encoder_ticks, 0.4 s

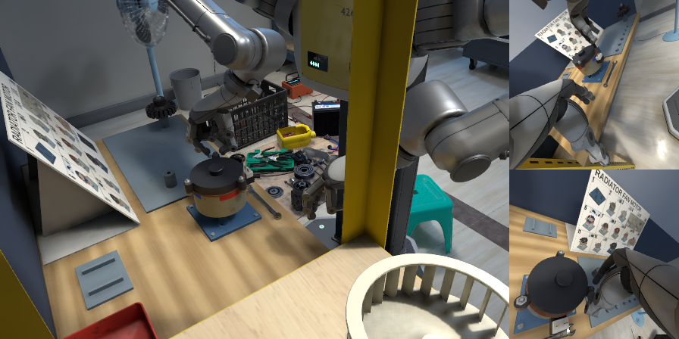R joints 114 29 -101 107 -91 92 -33, 490 -22 108, 0 0 -100, 63 -77 0, 7, tips 17 34 123, 18 68 124, 7 47 80, -11 44 71. L joints 103 96 -126 127 -70 22 153, 428 265 67, 0 0 -100, -56 83 0, 104, tips 9 10 133, 26 -112 134, 7 -112 135, -11 -43 71. Torso joints 661. Base. Camera 901 583 553, -53 -63 -56, -72 69 -8
3351,2383,904,3267,1016,3093,1670,7,17,34,123,18,68,124,7,47,80,-11,44,71,3222,3146,612,3499,1246,2302,3786,104,9,10,133,26,-112,134,7,-112,135,-11,-43,71,661,0,0,2048

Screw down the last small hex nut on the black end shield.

3355,2419,911,3333,930,3035,1548,8,17,33,123,18,68,124,7,47,79,-11,44,71,3222,3146,612,3499,1246,2302,3787,103,8,10,133,26,-112,134,7,-113,135,-11,-43,71,661,0,0,2048
